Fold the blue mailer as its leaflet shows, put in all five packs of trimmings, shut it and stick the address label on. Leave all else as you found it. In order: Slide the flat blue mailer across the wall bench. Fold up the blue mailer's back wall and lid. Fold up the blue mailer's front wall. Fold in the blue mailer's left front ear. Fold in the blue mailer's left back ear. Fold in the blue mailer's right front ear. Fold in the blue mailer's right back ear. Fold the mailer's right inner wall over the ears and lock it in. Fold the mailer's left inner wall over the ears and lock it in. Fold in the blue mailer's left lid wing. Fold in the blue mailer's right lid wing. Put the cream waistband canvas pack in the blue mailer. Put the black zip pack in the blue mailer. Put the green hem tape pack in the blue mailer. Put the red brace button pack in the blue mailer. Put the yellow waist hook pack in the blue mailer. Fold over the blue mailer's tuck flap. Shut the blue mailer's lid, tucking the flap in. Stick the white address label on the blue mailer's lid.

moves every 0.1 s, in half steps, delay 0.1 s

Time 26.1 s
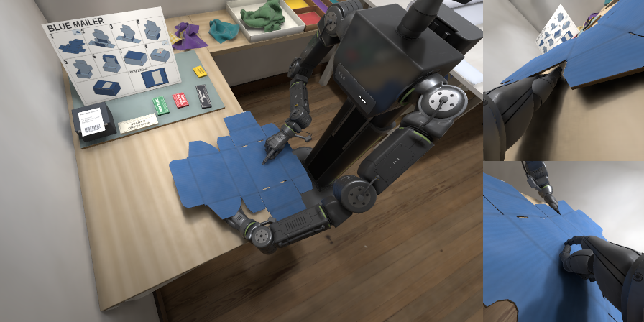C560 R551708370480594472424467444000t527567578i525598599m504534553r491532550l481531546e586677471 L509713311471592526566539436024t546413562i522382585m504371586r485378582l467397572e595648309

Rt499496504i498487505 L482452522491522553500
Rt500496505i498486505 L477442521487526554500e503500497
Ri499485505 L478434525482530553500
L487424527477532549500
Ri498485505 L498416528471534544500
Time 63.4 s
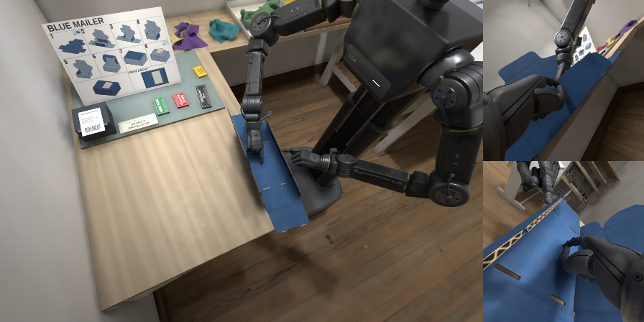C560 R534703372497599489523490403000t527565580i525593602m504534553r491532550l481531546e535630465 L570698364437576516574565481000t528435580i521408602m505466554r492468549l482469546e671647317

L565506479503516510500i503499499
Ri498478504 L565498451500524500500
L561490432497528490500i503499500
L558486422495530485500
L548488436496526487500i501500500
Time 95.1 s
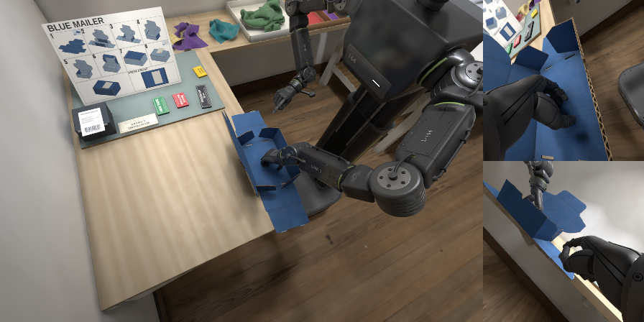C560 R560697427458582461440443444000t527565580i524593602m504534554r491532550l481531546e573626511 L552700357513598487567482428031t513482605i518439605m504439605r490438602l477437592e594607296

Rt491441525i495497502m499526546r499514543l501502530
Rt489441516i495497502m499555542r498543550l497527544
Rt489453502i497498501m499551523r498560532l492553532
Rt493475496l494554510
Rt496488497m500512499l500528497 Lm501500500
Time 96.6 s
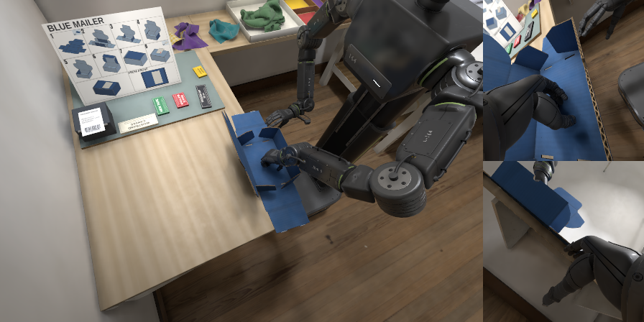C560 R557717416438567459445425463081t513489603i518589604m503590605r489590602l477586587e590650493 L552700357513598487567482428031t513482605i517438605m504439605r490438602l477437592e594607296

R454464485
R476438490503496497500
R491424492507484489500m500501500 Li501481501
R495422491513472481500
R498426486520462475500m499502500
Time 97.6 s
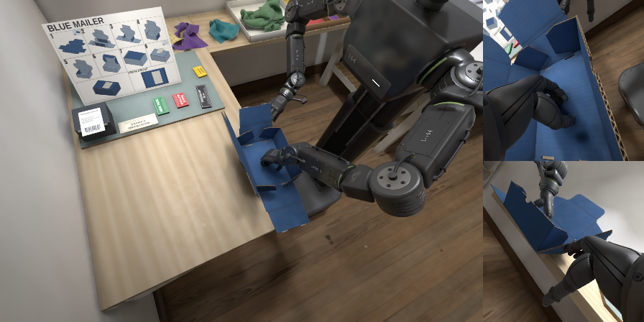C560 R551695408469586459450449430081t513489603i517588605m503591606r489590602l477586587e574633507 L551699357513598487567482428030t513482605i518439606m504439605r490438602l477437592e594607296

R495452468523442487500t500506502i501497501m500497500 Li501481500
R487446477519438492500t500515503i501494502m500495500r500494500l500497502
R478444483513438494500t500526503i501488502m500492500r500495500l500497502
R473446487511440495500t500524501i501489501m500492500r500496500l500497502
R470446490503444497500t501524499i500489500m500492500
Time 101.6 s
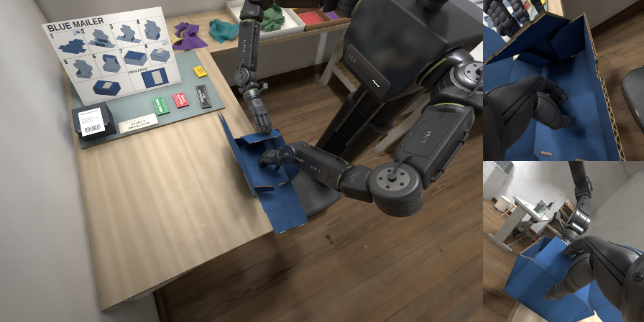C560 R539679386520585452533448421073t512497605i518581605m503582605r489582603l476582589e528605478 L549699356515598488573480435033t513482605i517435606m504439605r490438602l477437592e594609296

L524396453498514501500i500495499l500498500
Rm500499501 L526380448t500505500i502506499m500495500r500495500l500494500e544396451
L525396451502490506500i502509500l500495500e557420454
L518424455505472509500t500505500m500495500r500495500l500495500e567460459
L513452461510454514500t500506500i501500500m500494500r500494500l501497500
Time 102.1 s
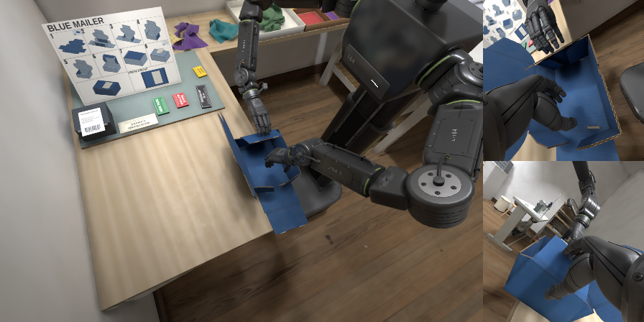C560 R539679386520585452532448421073t512497605i518581605m503582605r489582603l476582589e528604479 L553680346513598487572482433043t513487605i517430606m504434605r490434602l477431592e601593288

Rm501498500 L508468464511446517500t500503500i501500500m500498500r500498500l500498500
L507476469512440519500t500507500i500494500m500494500r500494500l500495499
L504480472513438521500t500502500i500498500m500498500r500498500l500497500
L503488480509436516500t500507500i500493500m500493500r500493500l500494499
L501494489505434511500t500503500i500497500m500497500r500497500l500498500
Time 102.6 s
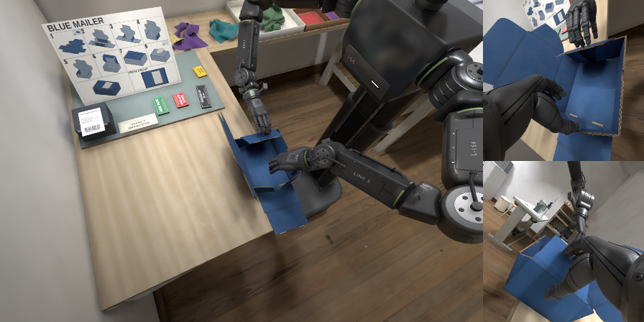C560 R539679386520585452532448421072t512497605i518581605m503582605r489582603l476582589e528605479 L554674339503600498594496466054t512494605i518427606m504427605r490427602l477425591e618598281

L499500498502432506500t500508500i500493500m500493500r500492500l500494498
L497502503499432504500t500504500i500497500m500497500r500497500l500497499e477538515
L497504505499432502500t500508500i500493500m500493500r500492500l500494497
L497506505498432501500t500503500i500496500m500496500r500496500l500497498
L497506505500434500500t500506499i500494499m500493500r500493500l500494497
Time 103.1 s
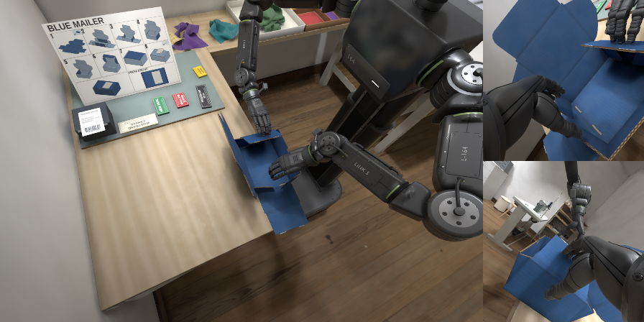C560 R538679386520585452532448421072t512497605i518581605m503582605r489582603l476582589e528604479 L553674339500600500599500514073t512504605i518418606m504419605r490418602l477419589e619606282

Rm500499501 L497506509500434500500m500496500r500496500e421496530
L497504511500434500500t500505499i500495499m500494500r500494500l499494497e364414543
R502500499 L497504505498436499500l499496498e337362561
Rm501500500 L498500492496452499500e377380556
Li500499500e432428539
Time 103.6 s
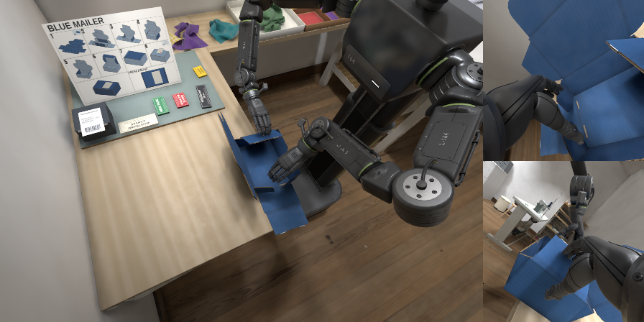C560 R538679386520585452532448421073t512497605i518581605m503582606r489582603l476582589e528604479 L552676341500600502582499558081t512509604i518412605m504411606r490410602l476412586e600600290

L502496491496488499500
hold
Rm500499500
hold
hold
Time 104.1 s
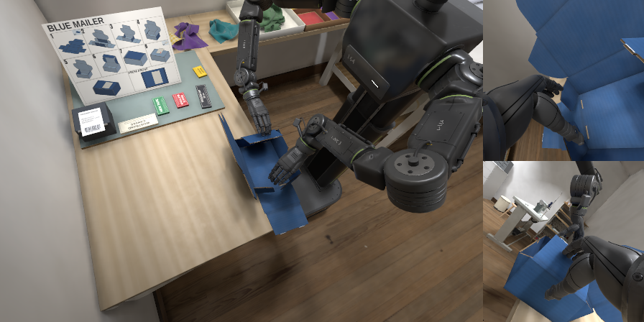C560 R539679386520585452532448421073t512497605i518581605m504582605r489582603l476582589e528604479 L552675340500600500576500564081t512510603i518411604m504411606r490409602l476412586e591591295

Rm499499500 Lt501502499i500498499
Lt501507497i500492496m500495497r500498499
Lt499513493i500488493m500490494r500493496l500496497
Lt499516490i500483489m500483489r500487491l499491493
Lt498514489i500490492r500485490l498485487
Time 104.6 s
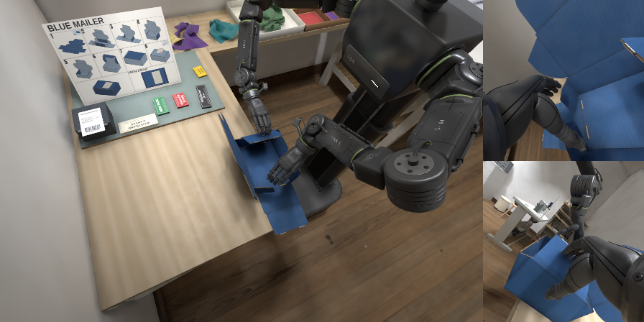C560 R539679386520585452533448421073t512497605i518581605m503582605r489582603l476582589e528605479 L552675340500600500577500564081t512519599i518402599m504404601r490405600l476411585e591591295

Lt501509492i500491492m500490493r500490492l499487488
Lm500494495r500493494
Lr500495496l500496495
Ll499497497
L503512497503498497500
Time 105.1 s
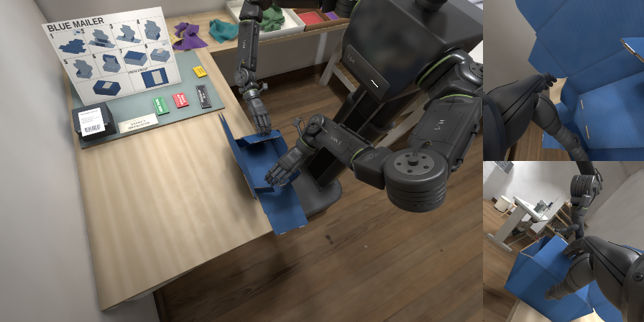C560 R539679386520585452533448421073t512497605i518581605m503582605r489582603l476582589e528605479 L552675340500600500577500564081t513531589i518390590m503389591r490390589l475396572e591591295

L503532495506498492500
Rm500499500 L503542495508496491500
L503538495
L503530497
L501524498e494512508
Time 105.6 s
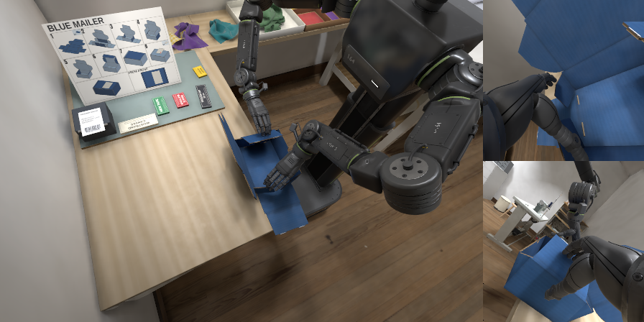C560 R538679386520585452533448421073t512497605i518581605m504582605r489582603l476582589e528604479 L552681339504600503575495566081t513531589i518390589m503389591r490389588l474395569e592595295

L509520502
L516514504
L525510507
L528510510
L530512510m500502501
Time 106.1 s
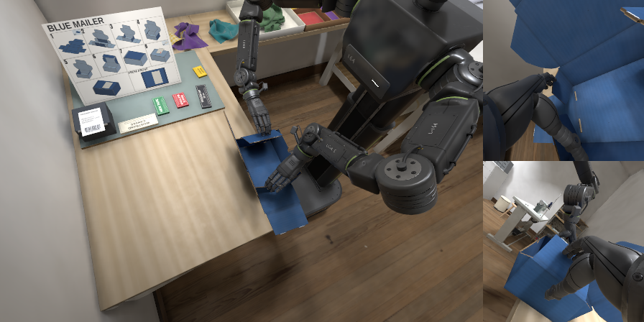C560 R539679386520585452532448421073t512497605i518581605m503582605r489582603l476582589e528604479 L554685340504600503575495566081t513531589i518389589m503388590r490389588l474395569e592597295

L530514510i499502502
L525514507
L516510506i499504503
Li499505504m501502501
Rm499502501 Li499506504m501502501
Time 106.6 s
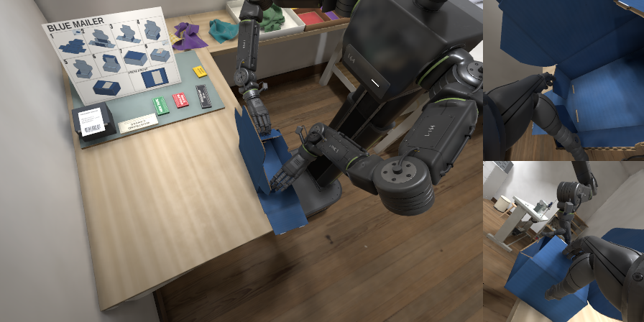C560 R539679386520585452532448421071t512497605i518581605m503580605r489582603l476582589e528604479 L559687342503600503575496566081t513531589i518387587m503389590r490389588l474395569e592600295

Li499506504m501502501
Rm500503501 Li499506504
Rm500503500 Li500506504
Li500506504m502500500
L502504499500500500500e493496504
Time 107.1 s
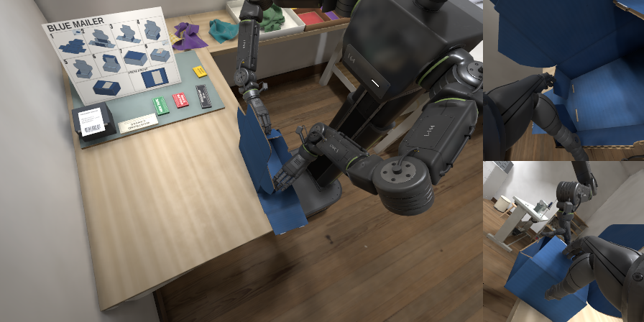C560 R539679386520585452532448421072t512497605i518581605m503581606r489582603l476582589e528604479 L559687342503600503575496566081t513531589i517389589m503391591r490389588l474395569e592600295

Rm500502500 L502508499497500503500i500505504e483496513
L502512501493502506500e468490526
L502514501492502509500i500505504m501499500e450476542
Rm500502500 L499512498492500509500t500497502i501503503m500500501r500504503l501503504e447468545
L496506495493500506500i501503502l501502503e460472535
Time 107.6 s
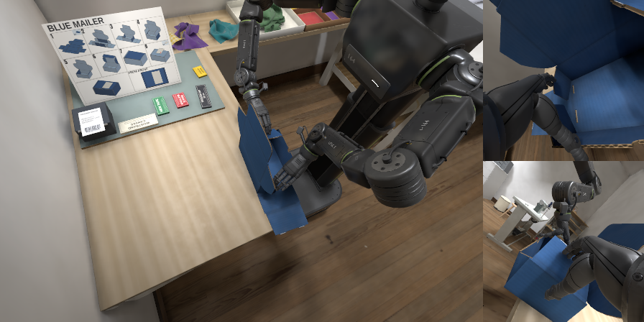C560 R539679386520585452532448421073t512497605i518581605m503582606r489582603l476582589e528604479 L559688342498600499576502565081t513531589i517390589m504390591r490389588l474395570e588599299

L493502492t500493505i500504503m500502501r500506504l501504505
Rm501502499 L491500490497500503500t500492506i500504502m500502501r500504503
L490498488495500504500t500491507i500504502m500502501e490490509
L493498490495500506500m500502501e490492509
Rm500501500 L495496491t500496503i501500500m499500500e492492509
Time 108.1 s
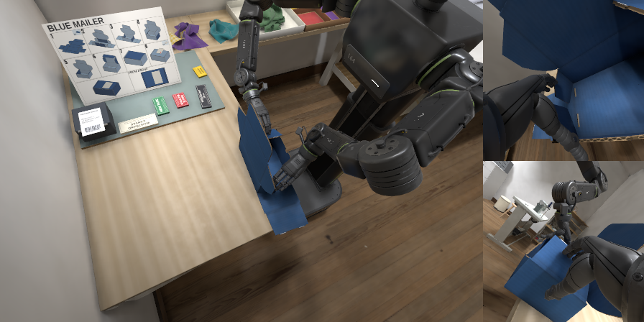C560 R538679386520585452532448421073t512497605i518581605m504583605r489582603l476582589e528604478 L557687341496600497575505565081t512528591i517395593m504392593r490396593l475399575e583594303

L498498494i500499500
Rm500500501 Lt500496503i500500501m500501501r500502501l501502502
L504500499500500500500t500497502
Rm500499501 Lt500497502r500502501
Lt500497502i500502501m500502501r500501501l500501501
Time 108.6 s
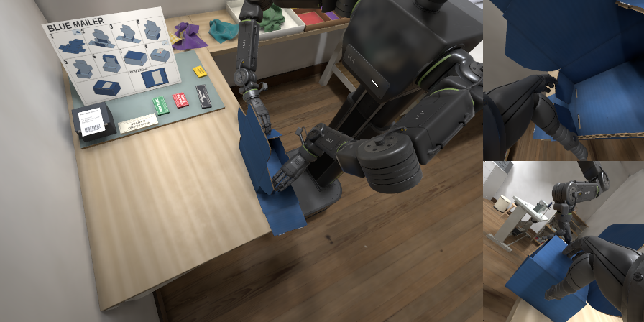C560 R538679386520585452532448421073t512497605i518581605m503583605r489582603l476582589e528604479 L557687340495600496575507565081t513525594i517395594m503394594r490397594l476401577e582592304

Lt500497502r500501501l500501501
Rm500499500 Lt500497502m500501501r500501501
Rm500498500 Li500501501m500501501r500501501l500501501
Lt500498501i500501501r500501501l500501501
R503500497 L500498500499500502500t500497501i500502501m500502501r500502501l500501501
R505500494502500501500m500498500 Lt500497502i500502502m500502502r500502502l500502502
L500498500499500502500t500496502i500503502m500503502r500503502l500502502e494500508
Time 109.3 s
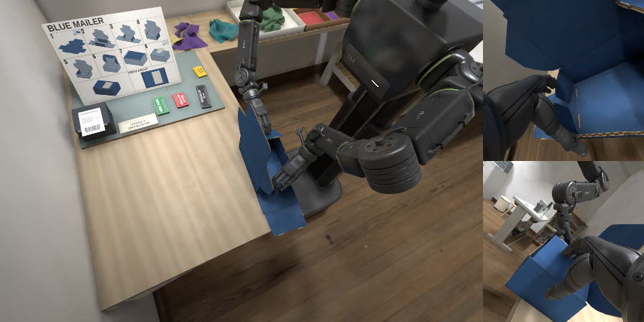C560 R539679386520585452532448421073t512497605i518581605m503583605r489582603l476582589e528604479 L557687340495600496575507565081t513521597i517398595m503396595r490399596l476403579e582593304

Lt500495503i500504502m500503502l500502502
Lt500493503i500504502m500504502r500502501l500502501
Lt500493503i500503502
Lt501494502r500501501l500501501
Rm501499501 Lt501495502i500502501m500502501r500502501l500501501
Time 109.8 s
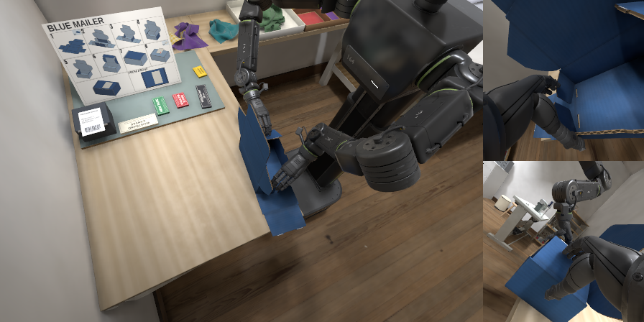C560 R539679385520586452533449421072t512497605i518581605m503582605r489582603l476582589e527604478 L557687340494600495575508565081t512515600i517403598m503400598r490403598l476406581e581592305

Lt501508497i500497499m500499501r499500500l500499499
Lr500496497l500497497
L504500499t500509496m500499500r500496497l500496497
Lt500503499
hold
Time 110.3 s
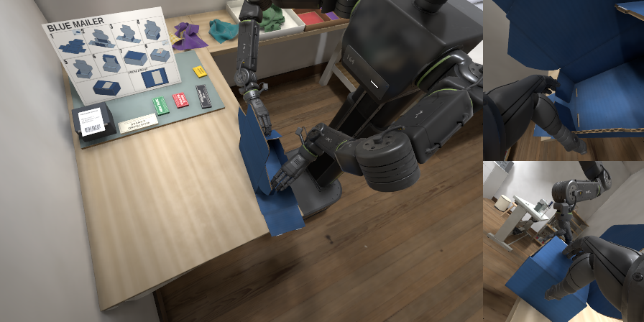C560 R539679385520586452533448421072t512497605i518581605m504582606r489582603l476582589e527604478 L557687340494600495575508565081t513521598i517401598m503400599r490401597l476404579e581592305

L504500499t500499500
hold
hold
L502500499
Rm500500499 L502502499
L502504499
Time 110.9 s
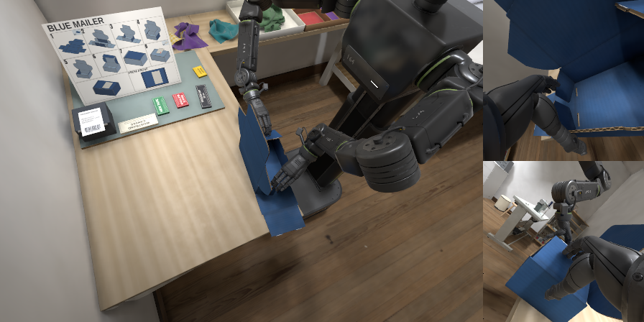C560 R539679385520586452533448421072t512497605i518581605m504582606r489582603l476582589e527604478 L557687340494600495575508565081t513520597i517400598m503400599r490400596l476403579e582592304

L502504501
L502504501
hold
Rm500500501 L502500499
hold
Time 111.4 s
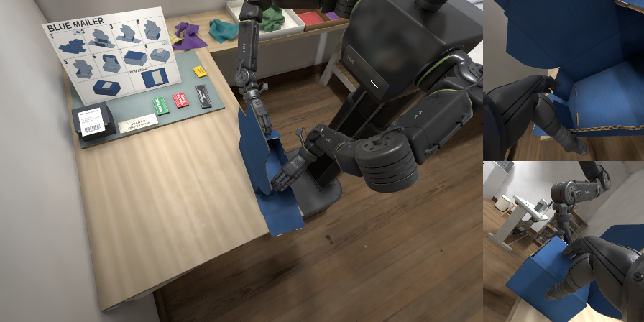C560 R539679385520586452533449421073t512497605i518581605m504582605r489582603l476582589e527604478 L557688340494600495575508565081t513520597i517400598m503400599r490400596l476403579e582593305

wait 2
R523514487507516504500t500501500i500498500m500498500r500499500l500499500
R541528477516528506500t500504500i500495500m500495500r500496500l500496502
R542538479530526510500t500504500i500495500l500498501
R526540484541516513500t500506500i500495500m500493500r500494500l500496502
R515536487551506516500i500494500m500495500
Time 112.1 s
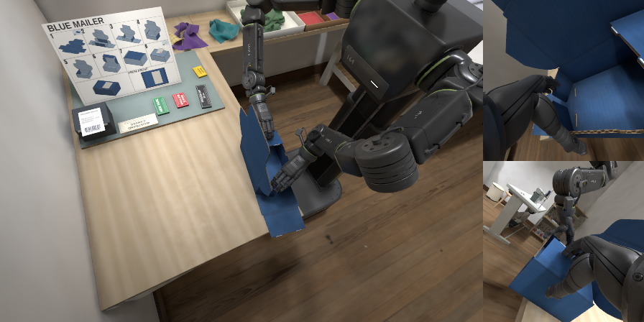C560 R543682383512590457524456414066t512500605i518577605m503580605r489579602l476580590e529608479 L557688340494600495575508565081t513520597i517400598m503400599r490400596l476403579e582593305

R507534489557502516500t500506500i500492500m500493500r500494500l501494501
R503538497561500517500t500510500i500494500m500489500r500490500l501490501
R499542502560500518500t500502500i500499500m501500500r500494500l500495500
R498532507544500514500t500504500i500499500m500502500
R497518505t500504500i500495500m501500500l499500500
